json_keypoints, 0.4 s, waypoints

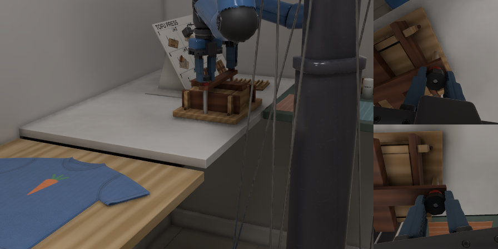R 401 37 140, 0 0 -100, 81 -59 0, 31. L 244 197 140, 0 0 -100, -16 99 0, 31. Base. Camera -1214 757 506, 90 -31 -32, -33 -94 -1
{"right": {"points": [400.7, 37.4, 260.5, 380.5, 52.3, 140.4, 421.3, 22.3, 140.5]}, "left": {"points": [243.6, 196.3, 260.3, 239.4, 221.6, 140.3, 247.7, 171.7, 140.2]}, "base": [0.0, 0.0, 0.000]}

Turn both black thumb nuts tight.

{"right": {"points": [401.0, 37.4, 260.3, 376.6, 55.8, 140.3, 425.8, 18.8, 140.4]}, "left": {"points": [243.4, 195.4, 260.3, 238.8, 226.2, 140.4, 247.9, 165.3, 140.2]}, "base": [0.1, 0.0, 0.000]}
